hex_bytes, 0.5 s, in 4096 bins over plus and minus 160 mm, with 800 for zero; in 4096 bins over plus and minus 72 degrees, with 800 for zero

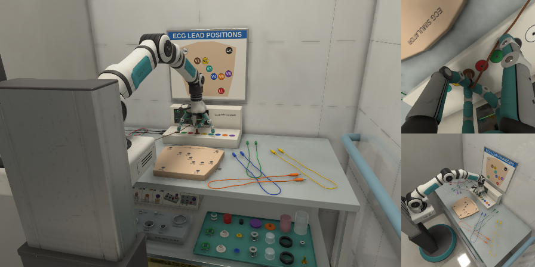R -31 484 1376, 0 100 0, 24 0 97, 1, tips 0 -7 133, 91 -30 145, 6 9 134, -4 6 134, -89 -29 145. Base. Camera 570, -1 35 94, 100 3 0

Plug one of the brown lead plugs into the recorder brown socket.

800800800800800800C1D80063C8AC8F57B175E90896C8A66F896F8A66E77A4750800800800
